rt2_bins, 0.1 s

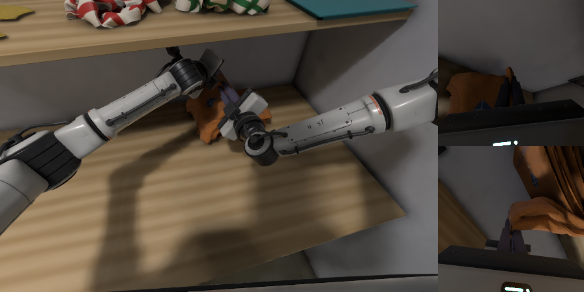R 632 -44 963, 97 25 -7, -21 61 -76, 6. L 740 -24 947, 84 -29 -46, 21 -61 76, 7. Base. Head -3 52. Camera 146 -4 1295, 62 -3 -78, -5 -100 0

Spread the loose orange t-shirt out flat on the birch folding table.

0 128 130 130 122 127 129 244 128 130 130 122 127 128 243 128 128 128 128 128
